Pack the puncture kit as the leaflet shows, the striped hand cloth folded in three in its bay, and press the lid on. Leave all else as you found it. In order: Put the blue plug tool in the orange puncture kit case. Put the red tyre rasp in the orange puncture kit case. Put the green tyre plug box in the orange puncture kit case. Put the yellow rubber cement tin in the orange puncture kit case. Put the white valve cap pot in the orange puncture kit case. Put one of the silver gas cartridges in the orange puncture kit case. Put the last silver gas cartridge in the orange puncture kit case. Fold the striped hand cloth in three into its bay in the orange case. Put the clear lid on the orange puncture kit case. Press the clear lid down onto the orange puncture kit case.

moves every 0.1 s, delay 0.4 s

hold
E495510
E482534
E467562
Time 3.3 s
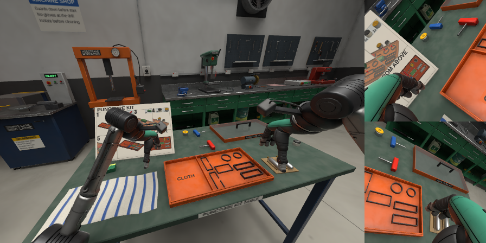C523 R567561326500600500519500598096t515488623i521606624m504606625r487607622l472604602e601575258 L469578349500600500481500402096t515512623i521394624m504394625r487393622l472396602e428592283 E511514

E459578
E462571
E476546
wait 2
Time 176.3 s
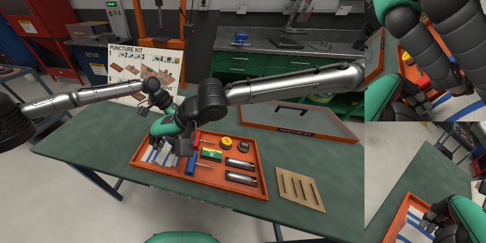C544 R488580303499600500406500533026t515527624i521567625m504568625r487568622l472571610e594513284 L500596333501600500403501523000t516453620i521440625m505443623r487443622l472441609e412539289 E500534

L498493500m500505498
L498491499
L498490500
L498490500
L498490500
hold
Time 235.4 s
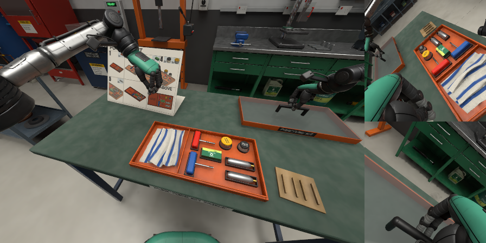C544 R629584364499600500525501597008t515534624i523557626m506558626r491541557l479540552e622525256 L471561354500600501406500534000t515442618i521456622m506451624r488449621l473447609e417528291 E500534

R500479500r500501499l500501500
R500487499
hold
hold
hold
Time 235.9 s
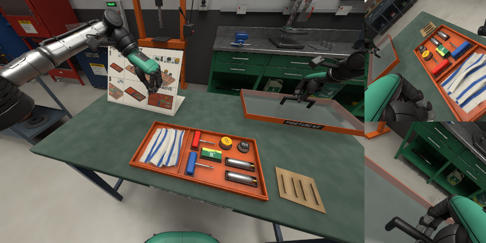C544 R629573364499600500525500597008t515534624i524557626m506558626r490542556l478541551e622523255 L471560354500600501406500534000t515442618i521456622m506451624r488449621l473447609e417528291 E500534

R489498495
R477498490
R466498485501499499500e506500486
R460498482e505498487
R456496480
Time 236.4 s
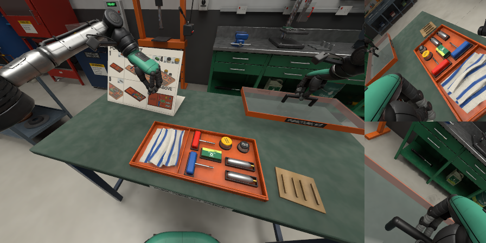C544 R629571364499600500525501597008t515534624i524557626m506558626r490543556l478542551e622522255 L471560354500600501406500534000t515442618i521456622m506451624r488449621l473447609e417528291 E500534

R454496479499500499500
R454495479
R453495480500499499500
R452497479
R451500478
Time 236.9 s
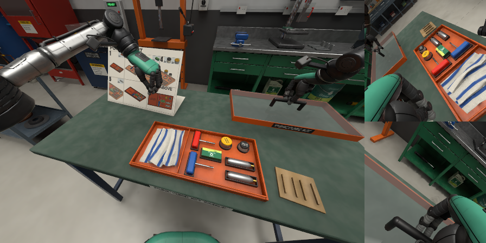C544 R609571355501600501524499597008t515534624i524557626m506558626r490543556l478542551e625523249 L471561354500600501406500534000t515442618i521456622m506451624r488449621l473447609e417528292 E500534

R451501478500499500500e496491506
R452500479500499499500
R452499479
R451500479
R451498479500499499500
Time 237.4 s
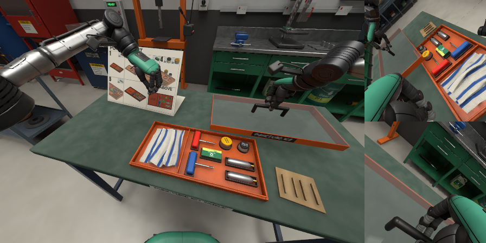C544 R584571344502600501523498597008t515534624i524557626m506558626r490543556l478542551e625523248 L471560354500600501406500534000t515442618i521456622m506451624r488449621l473447609e417528291 E500534

R451498478e483480522
R450498477e478478525
R450497477e474479527
R450496477500499499500e469480529
R450495478e467479528
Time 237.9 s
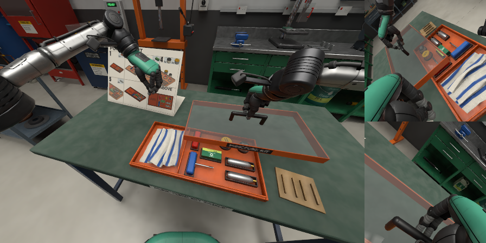C544 R558571333504600502522497597008t515534624i524557626m506558626r490543556l478542551e620517255 L471561354500600501406500534000t515442618i521456622m506451624r488449621l473447609e417528291 E500534

R452497478e462481527
R454498480500500499500
R459499482
R465500485
R476504490500499500500
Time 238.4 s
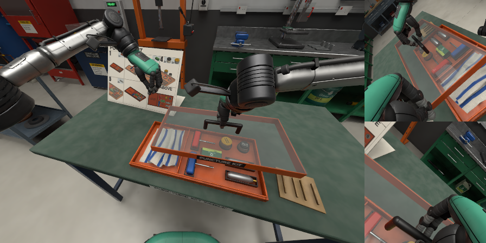C544 R531570321505600503521496598008t515534624i524557626m506558626r490543556l478542551e606505270 L471560354500600501406500534000t515442618i521456622m506451624r488449621l473447609e417528291 E500534

R486507494
R494505498
R499501499
hold
hold
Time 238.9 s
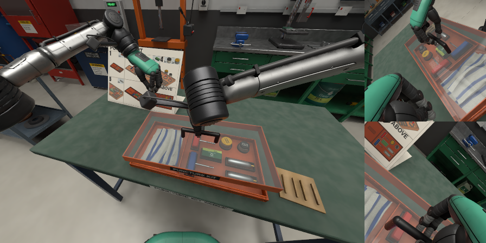C544 R513572313507600503521496598008t515534624i524557626m506558626r490543556l478542551e588500281 L471561354500600501406500534000t515442618i521456622m506451624r488449621l473447609e418528291 E500534

hold
hold
hold
R501498499
hold
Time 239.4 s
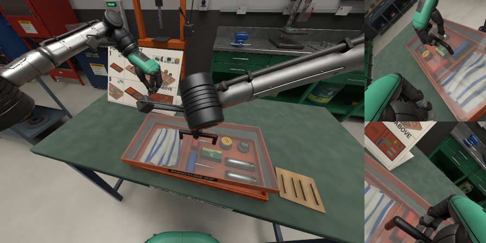C544 R512573313507600503521496598008t515534624i524557626m506558626r490543556l478542551e586500282 L471561354500600501406500534000t515442618i521456622m506451624r488449621l473447609e417528292 E500534

R500498499
Re498495498
hold
R500499500
R501504501500500498500
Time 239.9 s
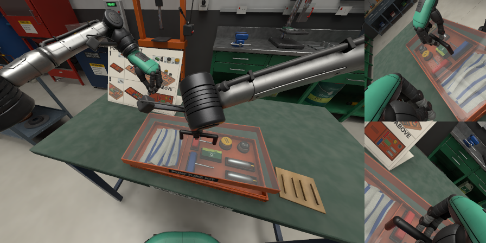C544 R513573313507600503521496598008t515534624i524557626m506558626r490543556l478542551e586500282 L471561354500600501406500534000t515442618i521456622m506451624r488449621l473447609e417528291 E500534

R501508503501501497500i498490496
R500509503
R499508501501500499500
R500507499
R500506498
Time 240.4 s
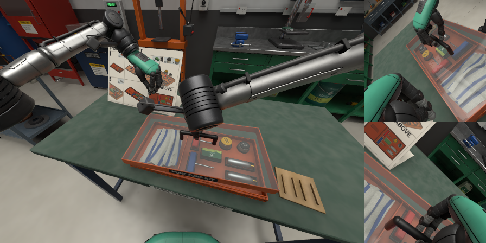C544 R513574313508600503521496598008t515534624i524557626m506558626r490543556l478542551e585500282 L471561354500600501406500534000t515442618i521456622m506451624r488449621l473447609e417528292 E500534

R500503499500501500500
R500501500500502500500
R501500500500503500500
R501499500500503500500t503518494
R502499501500503500500
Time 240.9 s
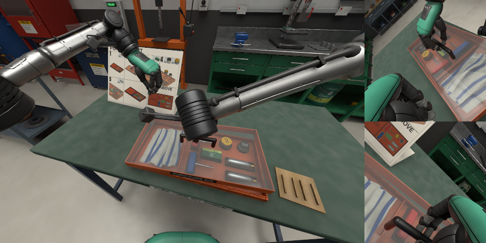C544 R513579314510599504521494598008t515534624i524557625m506558626r490543556l478542551e583501284 L471561354500600501406500534000t515442618i521456622m506451624r488449621l473447609e417528292 E500534

hold
R501500501500502500500
R502501501500501501500
R503501501499500502500
R503501501499500503500t503517494
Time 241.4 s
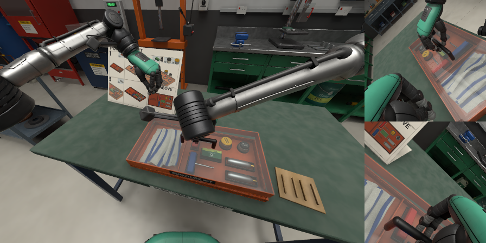C544 R514579314510599503526495596008t515534624i524557625m506558626r490543556l478542551e582502285 L471561354500600501406500534000t515442618i521456622m506451624r488449621l473447609e417528292 E500534

R503502501
R504503501500500502500
hold
Rt503520493
Rt503521493i498491497
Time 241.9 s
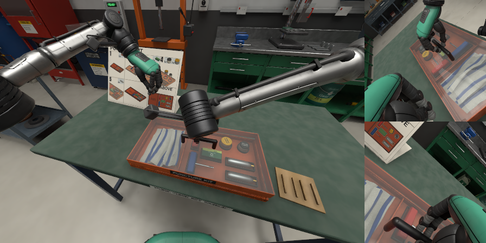C544 R514580315506600502527496596008t515534624i524556625m506557625r490543556l478542551e584503285 L471561354500600501406500534000t515442618i521456622m506451624r488449621l473447609e418528292 E500534

hold
R502502502t502516495i498493498m500495498
Rt501506498i499498499m500498499
Rt500499500i500501500m500501500
Rt500499500i500502500m500502500
Rt500499500i501503500m500503500
R501501500t500499500i500503500m500503500
Rt500497499i500508500m500507500r500499502l500499501
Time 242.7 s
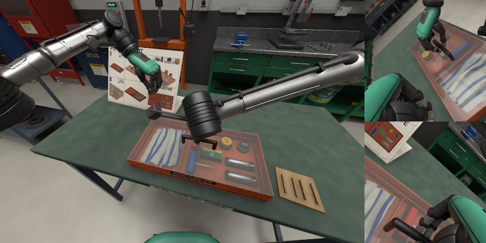C544 R515581315505600502527497596009t516532624i523555625m506556625r490543556l478542551e586504285 L471561355500600501406500534000t515442618i521456622m506451624r488449621l473447609e418528292 E500534

Rt500493499i500511500m500510500r500497503
Rt499493499r500498506l500499504
Rt499497500r500499504l501497504
R500501499t500501500r500500503l501498506
R500507498499499502500r500501504l501499504
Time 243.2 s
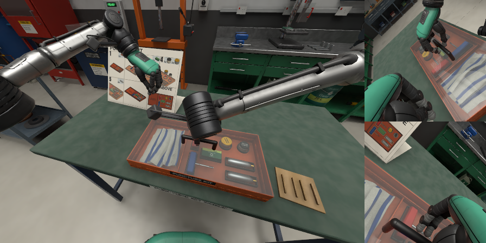C544 R515581315505600502527497596018t516527625i524560625m506561625r490542556l478542551e586504284 L471561354500600501406500534000t515442618i521456622m506451624r488449621l473447609e417528292 E500534

R501513498498498504500t500502500
R501514498498498504500r500500502l501500502
R501512498499499503500r500500502e504504500
R500509498l500500501
R500507499r500500501
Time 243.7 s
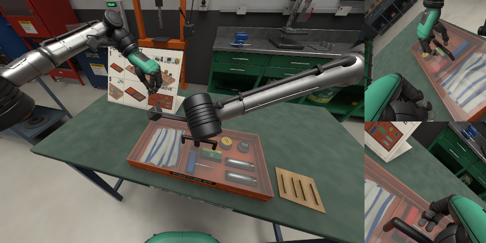C544 R515583315504600501527497596031t515523624i524569625m506569625r490540563l478539558e586505284 L471561354500600501406500534000t515442618i521456622m506451624r488449621l473447609e418528292 E500534

hold
R500505499t501505500i500498500m500498500r500500499l500500499
R500499499t501510498i499495499m500496499r500500497l501500497
R500492499t501513497i499493499m500494498
R500484500t500496501i500501501m500502501r500500501l500500501
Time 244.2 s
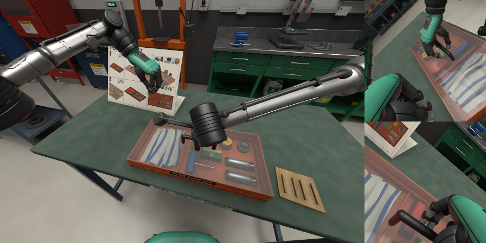C544 R515587314500600500525500597030t515524624i524569625m506569625r490541566l479539560e588507285 L471560354500600501406500534000t515442618i521456622m506451624r488449621l473447609e417528292 E500534

R501481500i501504501l500500502
R501488500
R500496500r500500501
hold
Rt500504500i500497500m500497500
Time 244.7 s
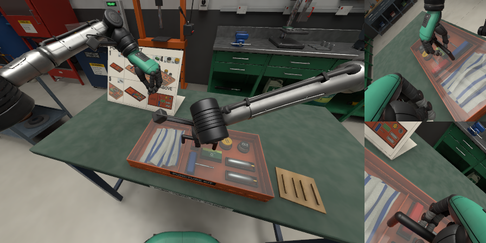C544 R515584313500600499525501597017t516533622i523565625m506565624r490540564l479539557e589506283 L471560354500600501406500534000t515442618i521456622m506451624r488449621l473447609e417528291 E500534

Rt500510500i500491500m500491500
R500499499t500508500i500492500m500493500
Rt500509498i499496499m500496498r500500499
Rt500501500i500498500m500497500r500500501
Rt500502499i500498500m500498500r500500501
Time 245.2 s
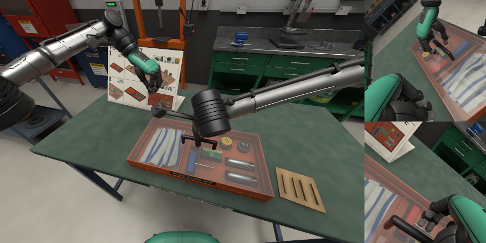C544 R515581314500600499525501597029t515525625i524569625m506568626r490540566l479539559e590505282 L471560354500600501406500534000t515442618i521456622m506451624r488449621l473447609e417528291 E500534

Rt501513496i499493498m500493498r500500499l500501499
Rt502525490i498488495m499489494r500500497l501500497
Rt503529487i498487494m499488493l501500497
R500498501i498488495r500500497l501500497
R500496501m499488495r500500497
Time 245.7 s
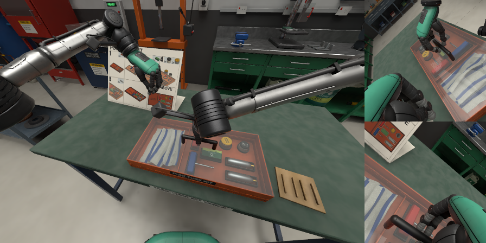C544 R515581314500600500525500597012t515533624i524560625m506560625r490540566l479539559e590505283 L471560354500600501406500534000t515442618i521456622m506451624r488449621l473447609e417528292 E500534

R500495501r500500497l500500498
R500495501m500488494r500500497l500500498
hold
Rr500501497l500501498
R500495501
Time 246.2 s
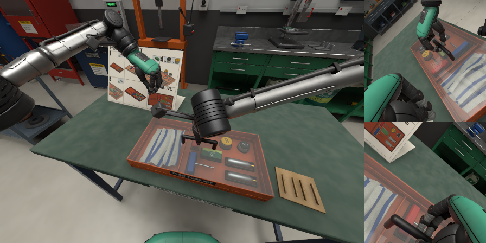C544 R515581313500600499525501597008t515535624i524558624m505558624r490540562l479539555e590505283 L471560354500600501406500534000t515442618i521456622m506451624r488449621l473447609e417528292 E500534

hold
Rr500501498l500501499
hold
hold
Rt502521492i498491497m499491496r500501500
Rt501507498i499497499m499497499r499500500
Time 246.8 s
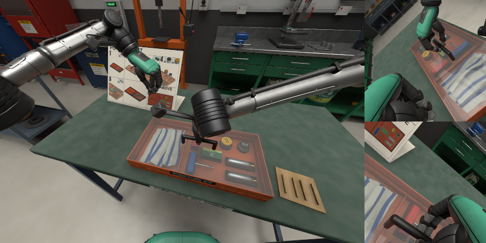C544 R515581313500600499525501597008t515535624i524558624m507558625r490541558l479540552e590505282 L471560354500600501406500534000t515442618i521456622m506451624r488449621l473447609e417528291 E500534

R500495499t500499500i500501500m500501500r500499500
Rt500499500r500499500
Rt500499500i500502500m500502500
Rt500498500i500502500m500502500
Rt500494500i500506500m500506500r500500502l500499501
Rt500491500i500509500m500509500r500500504
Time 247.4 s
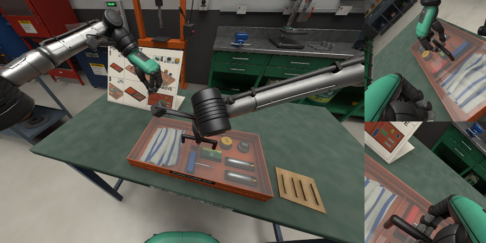C544 R515580314500600500525500597010t516534624i523559625m507559625r490542557l478541551e590505282 L471560354500600501406500534000t515442618i521456622m506451624r488449621l473447609e417528291 E500534

Rr500499503l501499505
Ri500504501r500499506l501499505
Ri500502501m499502500l500499503
Rr500500504l500500502
R500498500l500500502
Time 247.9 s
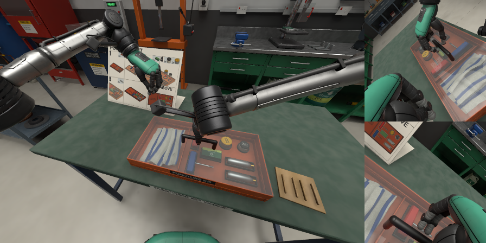C544 R515580314500600500525500597023t515528624i523565625m507566625r490541558l478540552e590504282 L471561354500600501406500534000t515442618i521456622m506451624r488449621l473447609e417528291 E500534

R500489500r500500502
R500477499t500498500i500501500m500501500l500500502e504489492
R505468498e508485486
R512463497t500497501i500503500m500503500
R526465491t500494501i500506500m500506500
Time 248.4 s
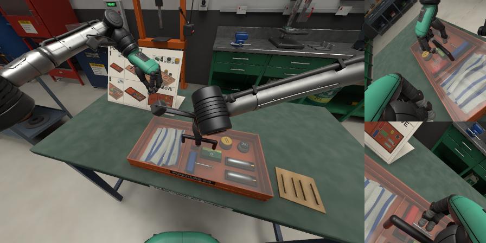C544 R515579314500600500525501597032t515524624i523570626m506570625r490540565l478539558e590504282 L471560354500600501406500534000t515442618i521456622m506451624r488449621l473447609e417528292 E500534

R539468486t500498500i500503500m500503500
R545471486t500494500i500506500m500506500
R544473487t500499500i500501500m500501500
R536477490t500493500i500506500m500506500e530513466
R527483493t500493500i500507500m500507500e520509473
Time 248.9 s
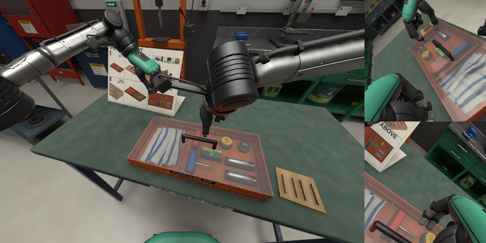C544 R521564312500600500525500597039t515520625i524573626m506574625r490540566l478539560e598499274 L471561354500600501406500534000t515442618i521456622m506451624r488449621l473447609e418528292 E500534

R514491497m500506500
hold
R500499500
hold
Lt505479485i497514492
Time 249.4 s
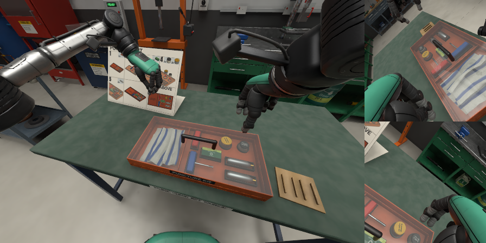C544 R541551306499600500525500597053t515513625i524581626m506581625r490540566l478539560e617506255 L471560354500600501406500534000t515442618i521456622m506451624r488449621l473447609e417528292 E500534

Lt503493495i499504497m499500498r499492502l498492501
R500500500 Lt500524506i501482504m500480502r499480502l497482502
Lt500543508i500465505m499466503r500470500l499474501
Li500466504m500471503r501478499l500479500
Lt501542509m500477502l500487499
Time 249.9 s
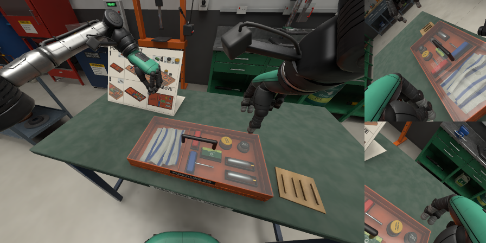C544 R542550306500600500525500597059t515510625i524584626m506584625r490540566l478539560e617506254 L471560354500600501406500534000t515442618i522456622m506451624r488449621l473447609e417528292 E500534

Lt501523500i499484499m500491499r500494499l502491498
hold
Lr500497500
hold
hold
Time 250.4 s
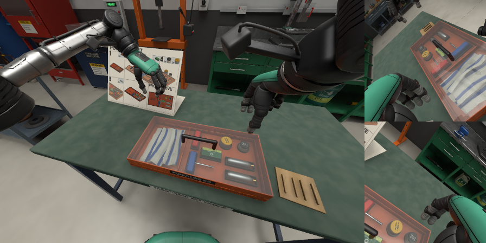C544 R542550306500600500525500597059t515510625i524584626m506584625r490540566l478539560e617506254 L471560354500600501406500534046t515482625i522422626m504420626r488419622l471418611e417528292 E500534

hold
hold
hold
hold
hold
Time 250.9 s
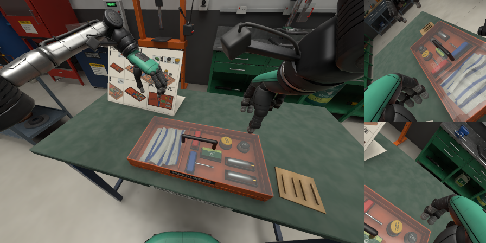C544 R542550306500600500525500597059t515510625i524584626m506584625r490540566l478539560e617506254 L471560354500600501406500534060t515491624i521416626m504416625r488415622l473413609e417528292 E500534

hold
hold
hold
hold
hold
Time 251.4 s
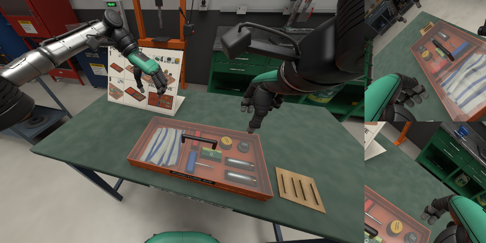C544 R542550306500600500525500597059t515510625i524584626m506584625r490540566l478539560e617506254 L471560354500600501406500534060t515491624i521416626m504416625r488415622l473413609e417528292 E500534

done
